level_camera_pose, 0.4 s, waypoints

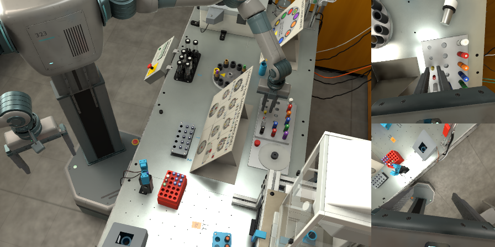R -411 949 504, 0 100 0, -90 0 -44, 128. L 360 1293 944, -1 100 0, 96 1 -27, 24. Base. Camera 2254, 0 83 56, 100 0 0
R397737376500600500410500456128 L590823486499600500596501473024 B500500500

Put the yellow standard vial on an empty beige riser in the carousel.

L590828486499600500596501473024
